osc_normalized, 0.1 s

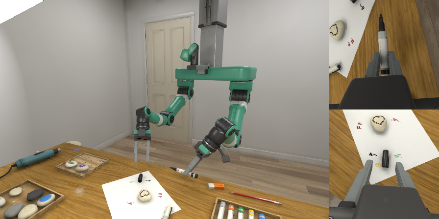R 609 -9 75, 49 47 -73, 69 -72 0, 42. L 530 190 55, 36 -45 -82, -93 -15 -33, 15. Base. Camera 1082 560 468, -73 -65 -22, -67 75 -1

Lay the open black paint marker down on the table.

[0.000, 0.000, 0.000, 0.000, 0.000, 0.000, -0.06, 0.013, 0.004, -0.018, -0.008, 0.055, 0.016, 1.00, 0.000, 0.000, 0.000]
